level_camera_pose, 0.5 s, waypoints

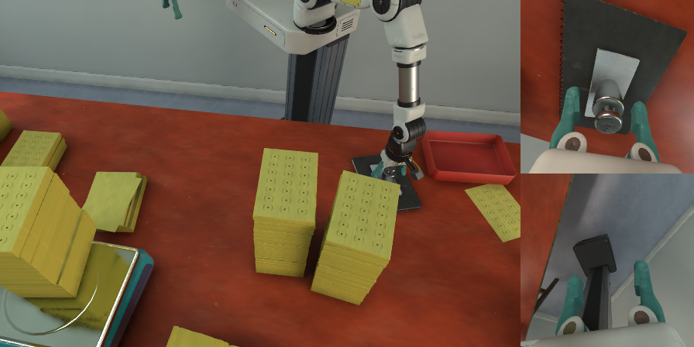R -302 656 1173, 0 100 0, -60 0 80, 72. L 380 882 652, 1 100 0, -99 1 -15, 72. Camera 1693, -1 80 59, 100 1 0
R425664543500600500440500580072 L595720413501600500401501485072

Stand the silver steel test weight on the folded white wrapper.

R424664543500600500440500580072 L592697418501600500401501485072
